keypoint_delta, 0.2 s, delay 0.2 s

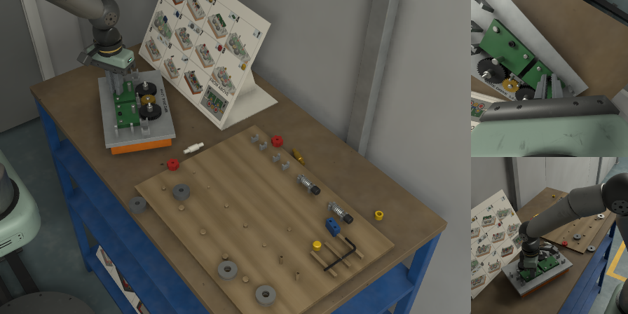R -306 966 1219, 0 100 -1, -90 0 44, 8. Base. Camera 1040, 0 71 71, 100 0 0

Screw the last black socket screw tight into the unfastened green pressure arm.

R500500500513500493486500507 B500500500
